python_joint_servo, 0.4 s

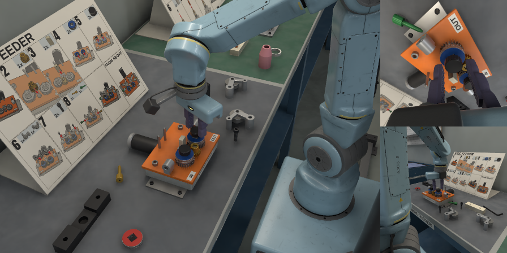R joints 25 -1 50 121 -18 70 118, 363 142 93, 0 1 -100, -91 41 0, 31. Torso joints 356. Camera 63 773 698, 33 -68 -66, -91 -41 -3
arm.servo_j([0.443, -0.016, 0.866, 2.104, -0.318, 1.227, 2.068])
arm.gripper.move(0.031)
torso.move(0.356)

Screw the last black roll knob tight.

arm.servo_j([0.393, 0.002, 0.860, 2.091, -0.338, 1.229, 1.277])
